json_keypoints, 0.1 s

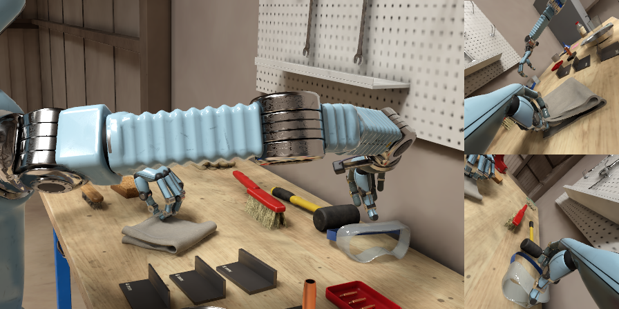R 588 -544 119, 9 -19 -98, 91 41 0, 72, tips 16 45 128, 25 133 128, 6 133 127, -11 134 122, -28 137 107. L 579 -81 39, 0 -17 -99, 0 99 -17, 1, tips 16 -77 126, 26 -94 127, 6 -95 127, -11 -90 123, -28 -93 106. Camera -568 -681 498, 91 34 -24, 36 -93 2
{"right": {"points": [577.5, -521.5, 236.5, 545.8, -563.1, 119.1, 629.8, -525.7, 119.2], "thumb": [16.1, 45.0, 127.6], "index": [24.6, 133.4, 127.8], "middle": [6.5, 133.5, 127.4], "ring": [-11.1, 133.8, 122.3], "little": [-28.0, 137.0, 106.5]}, "left": {"points": [579.8, -60.7, 157.0, 579.2, -71.0, 36.9, 579.2, -91.7, 40.6], "thumb": [15.9, -76.9, 126.3], "index": [26.2, -93.7, 127.1], "middle": [6.1, -95.1, 127.3], "ring": [-10.9, -90.5, 122.8], "little": [-28.0, -92.9, 105.9]}}

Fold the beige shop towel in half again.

{"right": {"points": [577.4, -521.6, 236.4, 545.7, -563.3, 119.1, 629.7, -525.9, 119.1], "thumb": [16.3, 44.8, 127.7], "index": [24.6, 133.3, 127.5], "middle": [6.6, 133.7, 127.5], "ring": [-11.1, 133.8, 122.6], "little": [-28.0, 137.2, 106.4]}, "left": {"points": [580.6, -60.2, 156.6, 580.1, -71.0, 36.7, 580.0, -90.7, 40.1], "thumb": [17.1, -89.6, 121.3], "index": [23.2, -87.2, 124.6], "middle": [5.9, -91.6, 125.7], "ring": [-11.4, -93.4, 122.8], "little": [-28.0, -95.8, 106.3]}}
